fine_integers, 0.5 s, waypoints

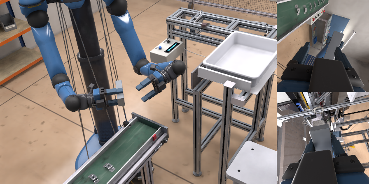R 579 161 330, 1 100 -1, 0 -1 -100, 51. L 545 261 297, 37 -89 -27, 17 -22 96, 79. Camera 1808 184 1276, -79 4 -61, 13 99 -11
57949,16089,32996,-15830,54,-43,5083,54463,26123,29718,17968,4241,2219,7900

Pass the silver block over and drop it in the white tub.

57930,16009,33355,-15779,76,-18,4085,51703,23336,32833,15901,2335,2083,7900
